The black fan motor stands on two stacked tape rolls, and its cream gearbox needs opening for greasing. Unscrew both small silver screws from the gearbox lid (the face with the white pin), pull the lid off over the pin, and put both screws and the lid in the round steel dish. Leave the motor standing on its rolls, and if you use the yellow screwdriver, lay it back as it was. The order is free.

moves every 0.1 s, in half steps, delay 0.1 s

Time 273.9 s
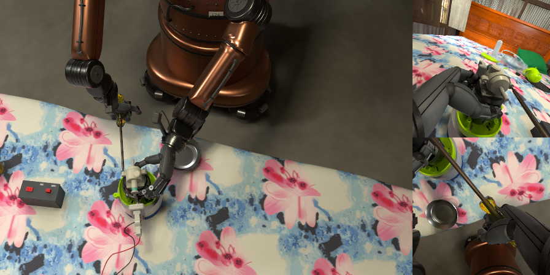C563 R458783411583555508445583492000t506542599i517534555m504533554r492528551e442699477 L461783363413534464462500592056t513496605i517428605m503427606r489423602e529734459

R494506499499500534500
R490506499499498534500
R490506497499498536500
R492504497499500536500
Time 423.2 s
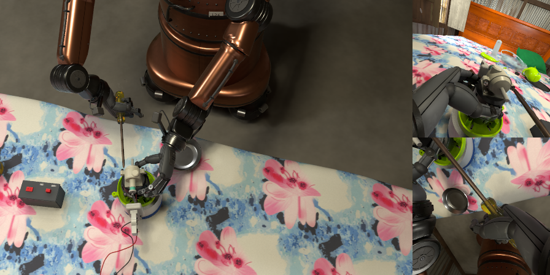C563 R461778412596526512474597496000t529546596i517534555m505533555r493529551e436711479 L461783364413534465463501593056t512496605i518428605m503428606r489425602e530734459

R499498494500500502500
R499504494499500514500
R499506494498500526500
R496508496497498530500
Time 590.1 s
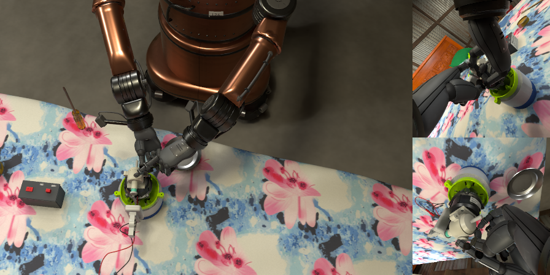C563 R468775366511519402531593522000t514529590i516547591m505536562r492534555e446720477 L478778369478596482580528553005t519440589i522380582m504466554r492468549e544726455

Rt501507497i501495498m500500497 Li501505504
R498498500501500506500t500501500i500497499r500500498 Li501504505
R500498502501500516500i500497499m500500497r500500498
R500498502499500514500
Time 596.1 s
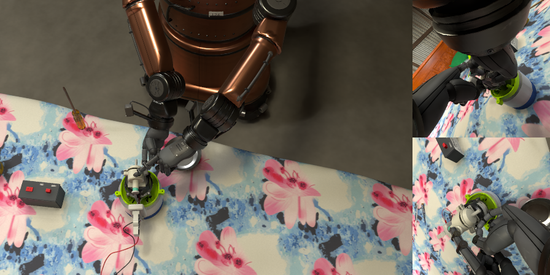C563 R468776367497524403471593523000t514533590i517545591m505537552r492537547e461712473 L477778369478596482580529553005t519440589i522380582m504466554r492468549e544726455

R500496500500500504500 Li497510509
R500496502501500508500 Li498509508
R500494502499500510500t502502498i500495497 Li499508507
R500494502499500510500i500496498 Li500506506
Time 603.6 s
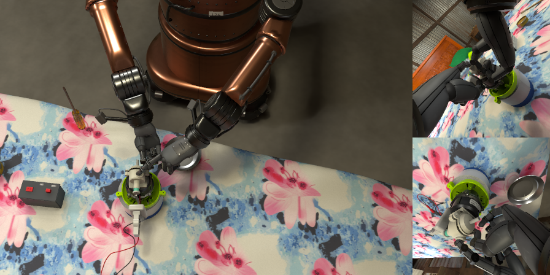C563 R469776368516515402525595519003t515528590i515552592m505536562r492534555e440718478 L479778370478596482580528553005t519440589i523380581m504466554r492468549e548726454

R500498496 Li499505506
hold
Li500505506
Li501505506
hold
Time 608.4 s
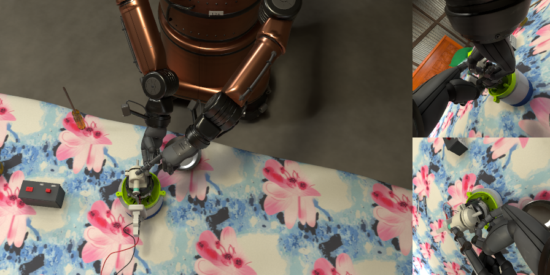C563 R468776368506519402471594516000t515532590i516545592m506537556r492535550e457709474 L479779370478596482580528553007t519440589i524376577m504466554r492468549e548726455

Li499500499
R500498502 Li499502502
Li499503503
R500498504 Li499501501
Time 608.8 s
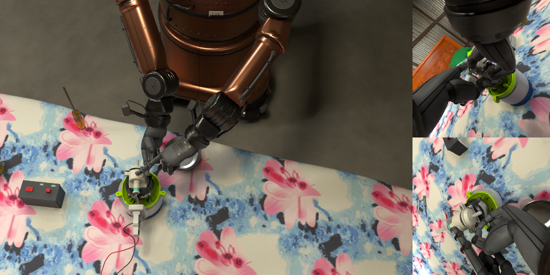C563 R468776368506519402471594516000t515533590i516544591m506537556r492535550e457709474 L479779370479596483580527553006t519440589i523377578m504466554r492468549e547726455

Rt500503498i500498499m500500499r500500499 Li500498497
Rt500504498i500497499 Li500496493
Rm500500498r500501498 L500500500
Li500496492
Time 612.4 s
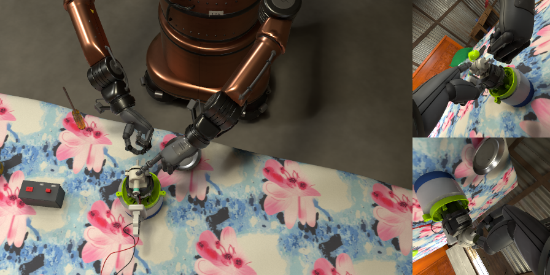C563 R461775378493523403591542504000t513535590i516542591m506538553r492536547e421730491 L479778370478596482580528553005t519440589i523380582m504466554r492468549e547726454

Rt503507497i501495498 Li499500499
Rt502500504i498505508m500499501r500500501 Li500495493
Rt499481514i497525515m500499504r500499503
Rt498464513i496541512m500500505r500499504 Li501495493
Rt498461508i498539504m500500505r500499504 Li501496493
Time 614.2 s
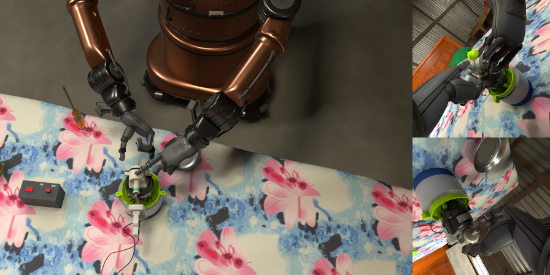C563 R461775375493523403590542504038t513504605i513574605m506536562r492534555e424731489 L479779370479596483580527553007t519440589i523376577m504466554r492468549e547726455

R501500490t500511499i500486499r500500499 Li500501501
R500500496t500499500i500502500r500500501 Li500500499
Li500498496
Rt500495500 Li500495493
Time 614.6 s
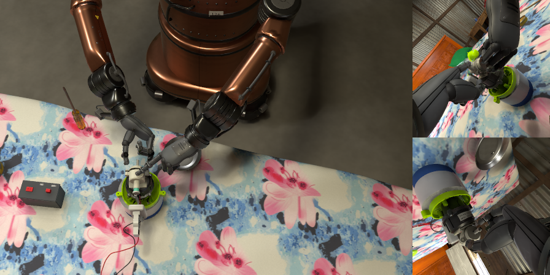C563 R462775373493523403590542504024t513514604i513564605m506536562r492534555e427732488 L479778370479596482580527553006t519440589i523377579m504466554r492468549e547726455

hold
hold
Li500502503
R500498498t500505500i500496500r500500499 Li500504506
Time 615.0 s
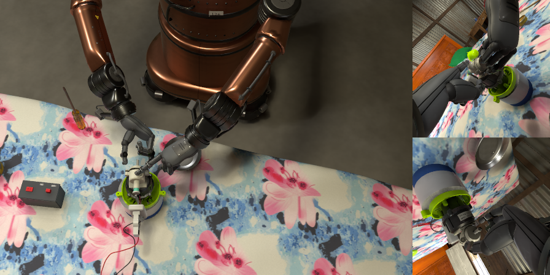C563 R462775373493523403590542504031t513509604i513570605m506536562r492534556e427732488 L479779370479596483580527553008t519440589i523374573m504466554r492468549e547726455

R501500494t501515499i501487499m500500498r500500498 Li500504506
R501500492t500508500i500493500m499500500r500500499
R501500490t500498500i500502500 Li500501501
R499500492i499506500r500500501 Li501500499
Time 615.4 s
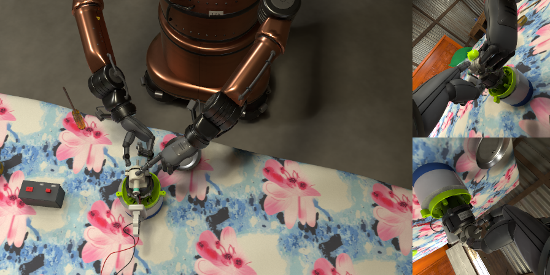C563 R462775372493523403590542504017t513519604i514561605m505536561r492534555e429733487 L479778370479596483580527553006t519440589i523377578m504466554r492468549e547726455

R501500494i499505500 Li501498496
R502498496 Li502496493
hold
Li501496493
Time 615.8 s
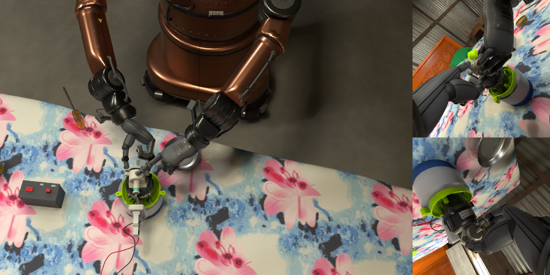C563 R462775370493523403590542504027t513512604i513567605m505536562r492534555e431733486 L479779370479596483580527553007t519440589i523376577m504466554r492468549e547726455

Li499500499
Li499502503
hold
hold
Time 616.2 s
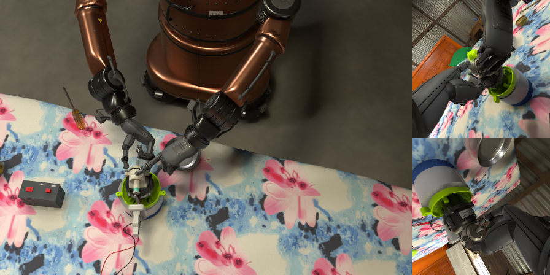C563 R462775370493523403590542504027t513512604i512567605m505536562r492534555e431733486 L479779370479596483580527553006t519440589i523376578m504466554r492468549e547726455

Rt500506500i500495500 Li499499499
Li499498496
Ri500495500 Li499497494
Rt500504500i500495500 Li500498496
Rt500504500i500495500 Li500500501
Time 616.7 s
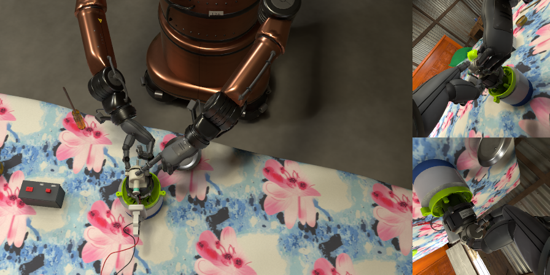C563 R462775370493523403590542504020t513517604i513563605m505536562r492534555e431733486 L479779370479596483580527553007t519440589i522376577m504466554r492468549e547726455

Ri500495500 Li501502502
Rt500504500i500495500 Li501502503
Rt500504500i500495500 Li500505505
Rt500499500i500499500 Li500508508
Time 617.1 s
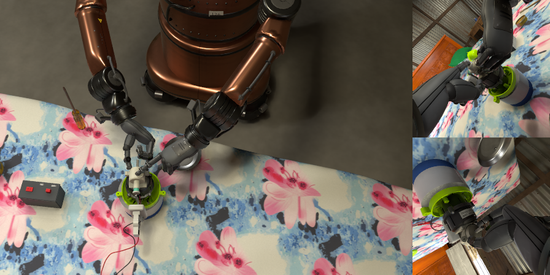C563 R462775370493523403590542504014t513520604i513558606m505536562r492534555e431733486 L479779370479596483580527553006t519440589i523376577m504466554r492468549e547726455

Rt500504499i501495499 Li500508508
Rt500507498i501492498m501500498r500500498 Li500510510
Li501508509
Rt500507499m500500497r500500497 Li501506507
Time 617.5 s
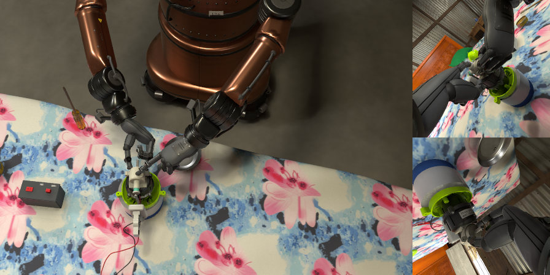C563 R462775370493523403590542504012t513521604i513557606m505536561r492534555e431733486 L479778370478596482580528553005t519440589i522380581m504466554r492468549e547726454

Rm500500497 L502504502
R500500498i501492498r500500498
Rr500501498 Li500505505
Rm500501499 Li500504505
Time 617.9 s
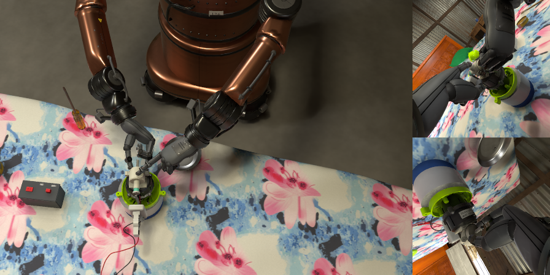C563 R462775370493523403590542504011t513523604i513556605m505536558r492534552e431733486 L479778370478596482580528554005t519440589i523380582m504466554r492468549e548726454

Li500504504
hold
Li501502502
Li502495493
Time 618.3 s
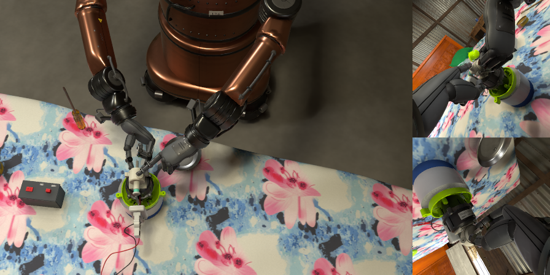C563 R462775370493523403590542504008t513524604i513553605m505537557r492535551e431733486 L479778370478596482580528554005t519440589i522380582m504466554r492468549e548726454

Li503495493
Li503495493
R502498500t500503499i500497499 Li503496493
R502498502t500496500i500505501m500500502r500499502 Li501496493
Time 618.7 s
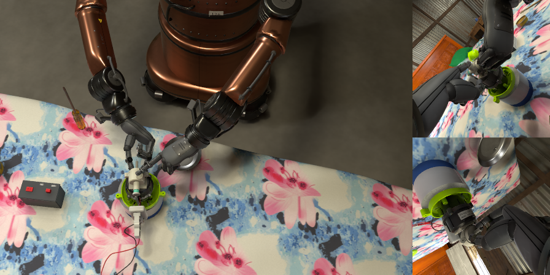C563 R462775370493523403590542504008t513524604i513553604m505537557r492535551e431733486 L479778370479596482580528554006t519440589i524377578m504466554r492468549e547726454

R500498504t499488500i499513501m500499503r500499504 Li499500499
Rt499485501i499516501m500499504r500499504 Li498502502
Rm500499503r500500503 Li498502503
Rt500494500m500500503
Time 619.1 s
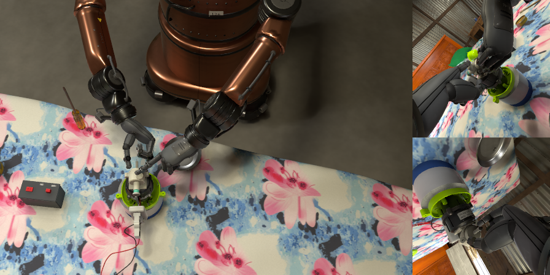C563 R462775370493523403590542504021t512516604i513563605m505536560r492534554e430733486 L479778370479596483580527553006t519440589i524377578m504466554r492468549e547726454

Li499498496
Li499496493
R500500500
hold
Li501500500
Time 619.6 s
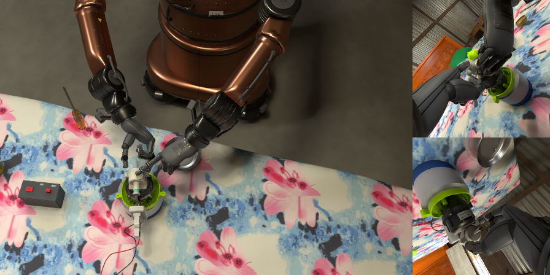C563 R462775370493523403590542504029t512510604i512568605m505536562r492534555e431733486 L479778370479596483580527553007t519440589i522375576m504466554r492468549e547726454

Li501502502
Li501502503
R500498500502498500500
R500498496 Li501499498
R501500494502498502500 Li501498496
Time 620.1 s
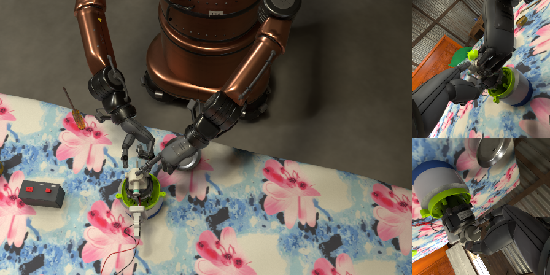C563 R462775370494524403590542505030t512510604i512568605m505536562r492534555e431733486 L479778370479596483580527553006t519440589i523377579m504466554r492468549e547726454

R501498494 Li501497494
R499498492502498502500 Li501496493
R499498492502496502500 Li500496494
R499498494 Li499500500
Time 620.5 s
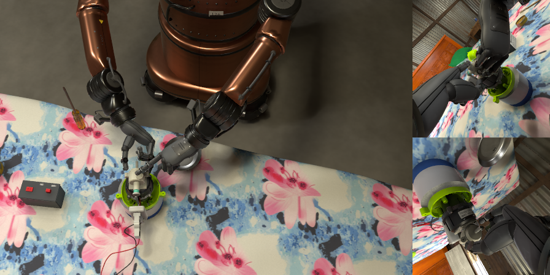C563 R462775369495525403590543507030t512510604i512568605m505536562r492534555e434732484 L479778370479596483580527553007t519440589i523376576m504466554r492468549e547726454

Li499503504
Li499505507
Li500504505
Li500504505
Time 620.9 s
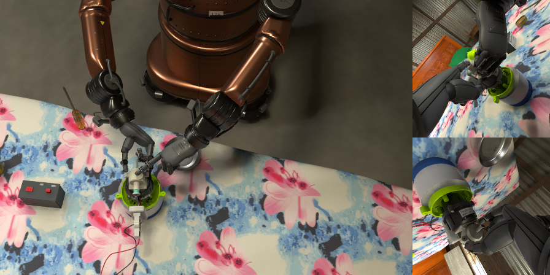C563 R462775368496525403590544508030t512510604i512568605m505536562r492534555e436732483 L479778370479596483580527553006t519440589i522377578m504466554r492468549e547726454

Li500506506
Li500508508
Li500509508
R500500496 Li500509509
R501500494
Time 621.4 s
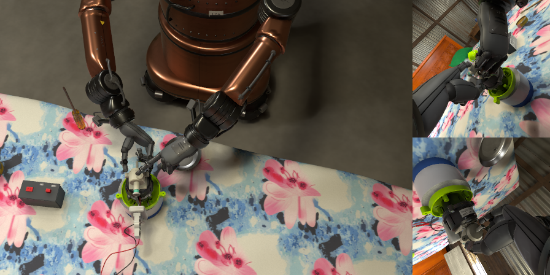C563 R462775368496525403590544508030t512510604i512568605m505536562r492534555e436732483 L479778370478596482580528553005t519440589i522380581m504466554r492468549e547726454

R502500496 Li500506507
R500500496 Li500505506
hold
Li499504504
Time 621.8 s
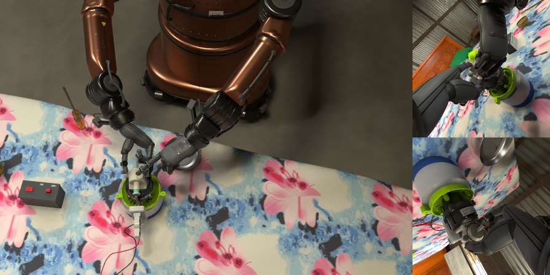C563 R462775367496525403590544508030t512510604i512568605m505536562r492534555e438732482 L479778370478596482580528553005t519440589i523380582m504466554r492468549e548726454

Li499503504
Li499503503
Li499503503
Li499501501
Rt501504500i501497500
Rt501508500i501493500m500500498r500500498 Li500502501
Rt500503500i500498500m500501500r500499500 Li500501500
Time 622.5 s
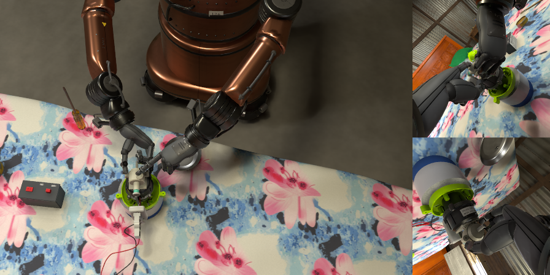C563 R462775367496525403590544508029t512510604i512568605m505536562r492534555e439732482 L479778370478596482580528553005t519440589i522378580m504466554r492468549e548726454

Rt500507499i500494499m500500499r500500499 Li500502501
Rt500501500i500501500m500500501r500500501 Li500503503
Rt501500500i500501500 Li500505506
Li500505507
Li501505507
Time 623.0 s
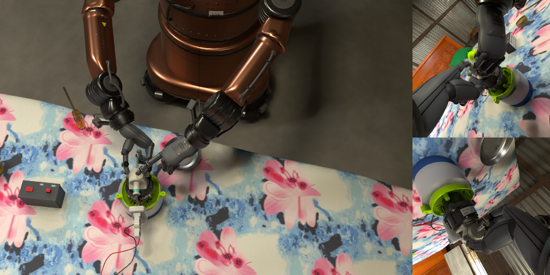C563 R462775367496525403590544508024t512514604i513564605m505536562r492534555e439732482 L479778370479596482580528553005t519440589i522379580m504466554r492468549e547726454

hold
Li500506507
Rt500501500 Li500506507
Li499506506
Li499501501
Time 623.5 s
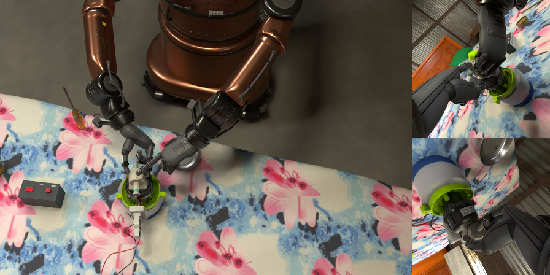C563 R462775367496525403590544508024t513513604i513565605m505536562r492534555e439732482 L479778370478596482580528553005t519440589i523380582m504466554r492468549e548726454

Rt500503500i500498500 Li500496494
R500498500t500507499i500493499m500500498r500500499 Li500495493
Rt501509499i501491499m500500497r500500497 Li500495493
Ri501493499 Li500495493
Rt500506500i500495500m500500497 Li501496493
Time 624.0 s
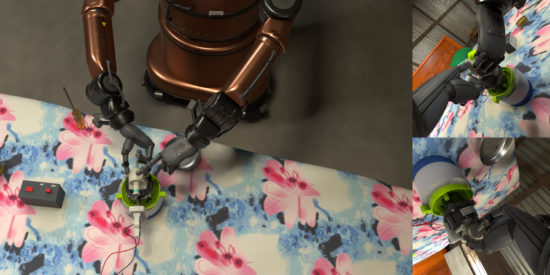C563 R462775367496525403590544508021t513515604i513562605m505536561r492534554e438732482 L479778370478596482580528553006t519440589i522377578m504466554r492468549e548726455

Rt500507499m500500497r500500498 Li501500499
Rr500500498 Li500503504
Rt501505499i501496499m500500498r500500498 Li500503504
Rt501504499i501497499r500501499
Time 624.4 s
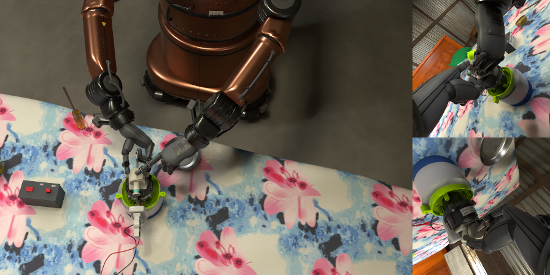C563 R462775367496525403590544508020t512516604i512562606m505536557r492534551e438732482 L479778370479596483580527553006t519440589i523377578m504466554r492468549e547726454

Rt500503500 Li500497496
Rm500500501 Li500495493
Rt500506499i500494499
Rt500508499m500501499r500500499 Li500500499
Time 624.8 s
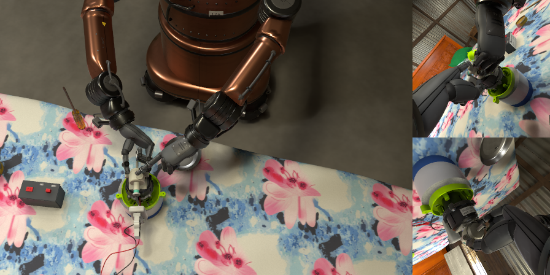C563 R462775367496525403590544508021t513515604i513562605m505536556r492535550e438732482 L479778370479596483580527553007t519440589i523376576m504466554r492468549e547726454

Ri500493499 Li500504505
Ri501493499m500500498r500501498 Li500504506
R500500502t501508499m500500498
Li501498497
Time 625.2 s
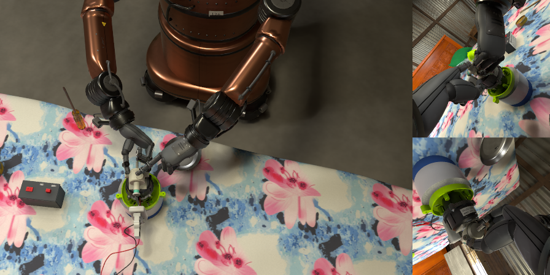C563 R462775367496525403590544508021t512516604i512562605m505537555r492535549e438732482 L479778370479596483580527553006t519440589i523377579m504466554r492468549e547726454

R500498502t501507499i501494499 Li501497495
R500498504t500506499i500495499 Li501496493
R500500504t500505500i500496500m500500501r500499501 Li500497496
R500500504m500500502 Li499500500
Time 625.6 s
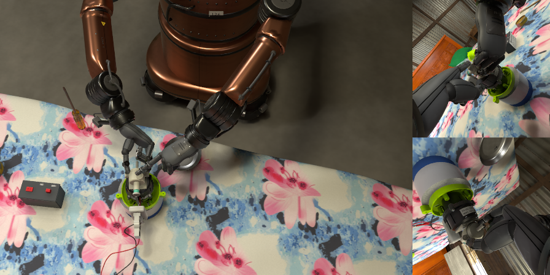C563 R462775367496525403590544508021t513516604i513562605m505537554r492536548e437732483 L479778370479596483580527553007t519440589i523376577m504466554r492468549e547726454

Rr500499502 Li499503503
Rt501504499i501497499m500500502 Li499505506
Rt501503499i501498499m500500502r500500502
Rm500499502r500500502 Li500505506
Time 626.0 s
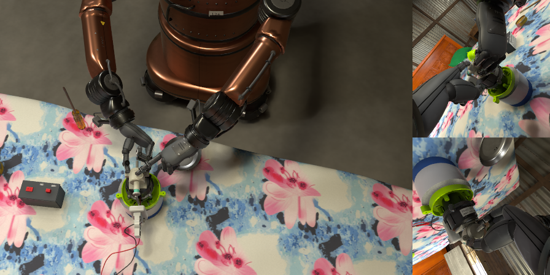C563 R462775368496525403590544508021t512516605i513562605m505537556r492535550e437732483 L479778370479596483580527553006t519440589i522377578m504466554r492468549e547726454

Rt500502500i500499500m500499502 Li500506508
Rt500506499i500495499 Li501506507
Rt500509499i500492499m500500499r500500499 Li501507508
Rt500504500i500496500r500500499 Li501508508
Rt500499500i500501500m500500499r500500499
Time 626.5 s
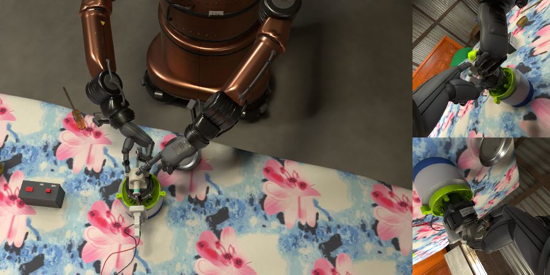C563 R462775368496525403590544508019t512517604i513561605m505536558r492535551e437732483 L479778370478596482580528553005t519440589i523380582m504466554r492468549e547726454

Rt500497500i500504500m500500501r500500501 Li500507506
Rt500495500i500505500m500500501r500500501 Li500505504
Li499504503
Rm500500501r500500501 Li499503503
Ri500502500m500500503r500499502 Li499502503
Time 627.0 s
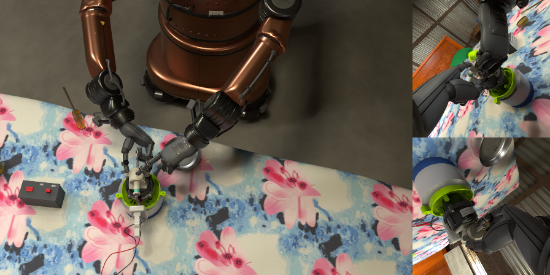C563 R462775368496525403590544508027t512512605i513566605m505536558r492535552e437732483 L479778370478596482580528553005t519440589i522380581m504466554r492468549e548726454

Rm500500503r500499503
Rm500500503 Li499503504
Li500504504
Rr500500501 Li500504505
R500500498
R501500494 Li500505506
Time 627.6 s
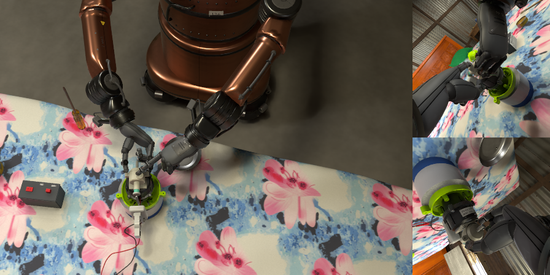C563 R462775368496525403590544508028t512511605i512567605m505536562r492534555e437732483 L479778370478596482580528553005t519440589i522379581m504466554r492468549e548726454

hold
R500500496 Li501503502
Li501499498
Rt501500500 Li501498496
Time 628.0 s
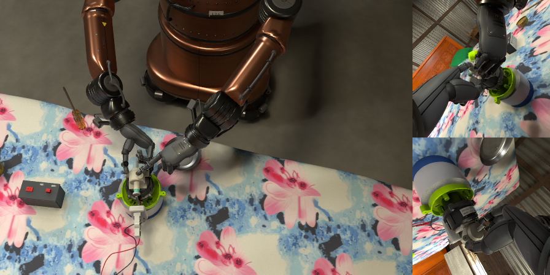C563 R462775367496525403590544508028t512511605i512567605m505536562r492534555e439732482 L479778370478596482580528553005t519440589i523379582m504466554r492468549e548726454

Li501500499
Li500502502
Li499504506
Li499505507
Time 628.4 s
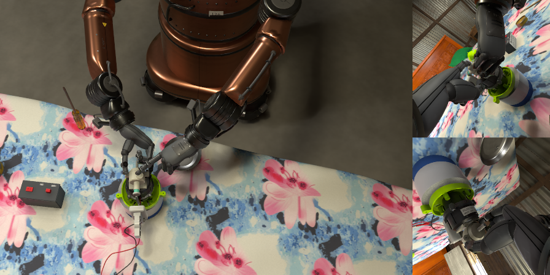C563 R462775367496525403590544508028t513511605i512567605m505536562r492534555e439732482 L479778370479596483580527554006t519440589i523378578m504466554r492468549e547726454

hold
L502504500i499507508
L504504498i499507508
Li499508508
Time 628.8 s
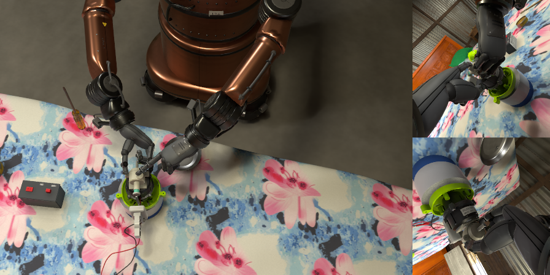C563 R462775367496525403590544508028t513511605i512567605m505536562r492534555e439732482 L479778370478596482580528553005t519440589i523379581m504466554r492468549e547726454

Li499507506
Li499501501
Li498502501
L502506502
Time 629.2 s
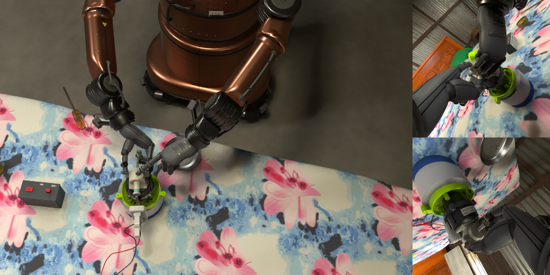C563 R462775367496525403590544508028t513511605i512567605m505536562r492534555e439732482 L479778370478596482580528553005t519440589i523379581m504466554r492468549e547726455

hold
Li498504504
Li499505506
Rt500505500i500495500 Li500505507
hold
